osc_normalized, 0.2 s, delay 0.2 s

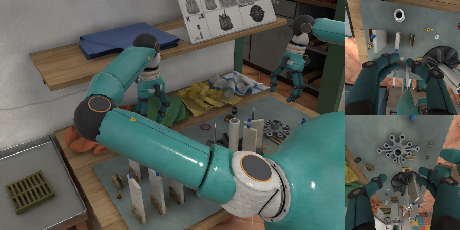R 428 -251 188, 0 26 -97, -100 0 0, 69, tips 0 -44 146, 12 42 147, -12 43 146. L 503 222 219, 0 -1 -100, 7 -100 1, 13, tips 0 15 145, 12 -15 147, -12 -14 146. Base. Camera -257 574 753, 74 -41 -53, -51 -86 -6

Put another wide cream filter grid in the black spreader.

[0.000, 0.000, 0.000, 0.000, 0.000, 0.000, -0.10, 0.000, 0.000, 0.000, 0.000, 0.000, 0.000, 0.000, 0.000, 0.000, 0.010, 0.007, -0.044, 0.000, 0.000, 0.000, 0.79, 0.000, 0.000, 0.000, 0.000, 0.000, 0.000, 0.000, 0.000, 0.000, 0.000, 0.000, 0.000]
